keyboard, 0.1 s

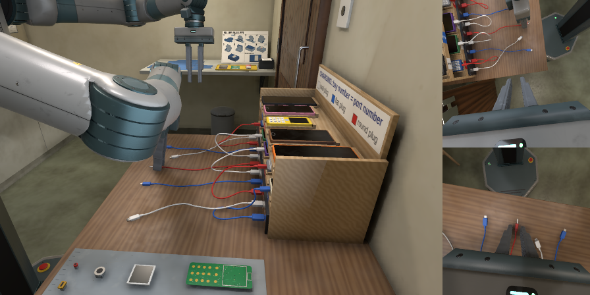R -187 402 689, -17 98 1, 6 0 100, 22. L -92 207 945, -2 98 -21, -100 0 8, 24. Camera 416, 0 45 89, 100 0 0

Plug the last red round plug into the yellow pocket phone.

R> x22
